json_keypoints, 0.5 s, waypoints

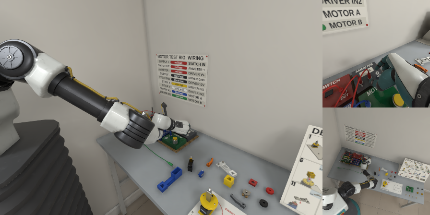R 308 -693 74, 59 -22 -78, -26 -96 7, 19, tips 16 23 124, 15 70 125, 7 44 67, -10 40 60, -22 40 54. Base. Camera -463 -476 580, 91 -11 -41, -15 -99 -7
{"arm": {"points": [237.3, -666.4, 167.4, 313.3, -674.1, 72.8, 303.0, -711.8, 75.7], "thumb": [16.4, 22.6, 124.1], "index": [14.9, 69.9, 124.9], "middle": [6.7, 43.7, 67.0], "ring": [-9.6, 40.2, 59.6], "little": [-21.5, 39.8, 53.6]}, "base": [0.0, 0.0, 0.000]}

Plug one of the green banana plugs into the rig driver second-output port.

{"arm": {"points": [229.8, -634.0, 209.0, 270.7, -651.8, 96.0, 267.4, -688.1, 106.9], "thumb": [15.8, 22.8, 124.0], "index": [15.1, 69.9, 125.4], "middle": [5.8, 43.5, 73.3], "ring": [-9.6, 40.3, 66.0], "little": [-20.8, 39.0, 59.6]}}
